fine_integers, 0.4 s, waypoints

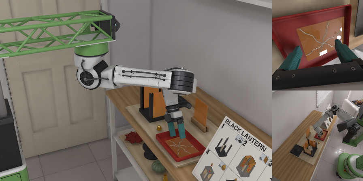R 716 -98 59, -2 -43 -90, -5 -90 43, 90. Base. Camera -63 -1166 949, 41 80 -44, 89 -46 -1
71640,-9810,5883,26912,-776,-156,8961,0,0,0

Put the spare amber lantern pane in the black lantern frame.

74856,-8009,16361,29175,4165,2573,8961,-1,3,-1
